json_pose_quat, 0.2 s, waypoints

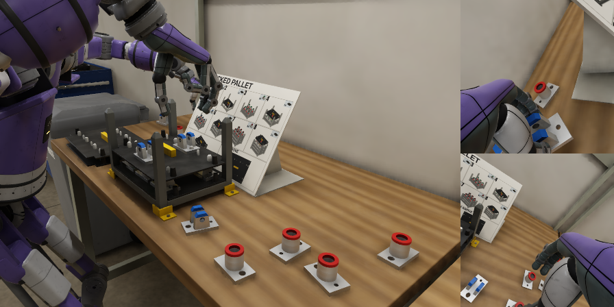R 399 -371 306, -1 -1 -100, 96 29 -1, 54, tips 15 12 125, 24 81 126, 6 81 126, -10 40 66. L 490 400 93, 0 0 -100, -97 26 0, 34, tips 15 -23 124, 23 -72 125, 5 -72 124, -10 -40 59. Base. Camera 380 -977 451, 15 92 -36, 99 -16 0
{"right": {"position": [0.399, -0.371, 0.306], "rotation": [0.001, -0.594, -0.804, 0.004], "gripper": 0.054, "thumb": [0.015, 0.012, 0.125], "index": [0.024, 0.081, 0.126], "middle": [0.006, 0.081, 0.126], "ring": [-0.010, 0.040, 0.066]}, "left": {"position": [0.490, 0.400, 0.093], "rotation": [0.000, -0.610, 0.793, 0.000], "gripper": 0.034, "thumb": [0.015, -0.023, 0.124], "index": [0.023, -0.072, 0.125], "middle": [0.005, -0.072, 0.124], "ring": [-0.010, -0.040, 0.059]}, "base": [0.000, 0.000, 0.000]}

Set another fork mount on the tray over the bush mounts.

{"right": {"middle": [0.006, 0.082, 0.126], "ring": [-0.010, 0.041, 0.066]}, "left": {"position": [0.489, 0.395, 0.150], "rotation": [0.001, -0.632, 0.775, 0.000], "gripper": 0.019, "thumb": [0.019, -0.060, 0.109], "index": [0.021, -0.051, 0.119], "middle": [0.005, -0.053, 0.117], "ring": [-0.010, -0.041, 0.058]}}
